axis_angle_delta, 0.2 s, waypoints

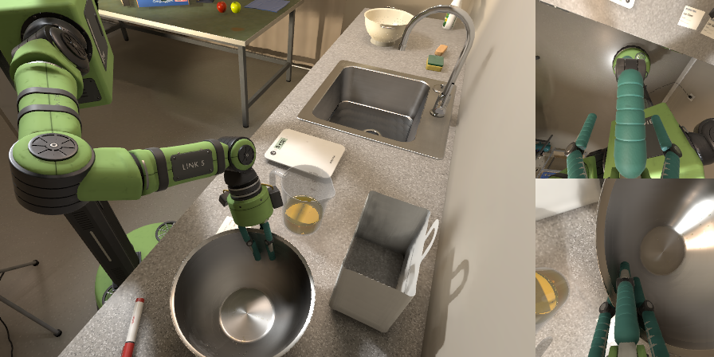R 384 -534 79, 13 -42 -90, -53 -80 29, 24. L 346 -56 450, 0 0 -100, 0 -100 0, 102. Camera 274 -881 673, 22 67 -71, 95 -31 0

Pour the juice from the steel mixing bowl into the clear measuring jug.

right position: 0.0 0.0 -0.3; rotation: 0.32 0.07 -0.94 0.3; gripper: 0.0
left position: 0.0 0.0 0.0
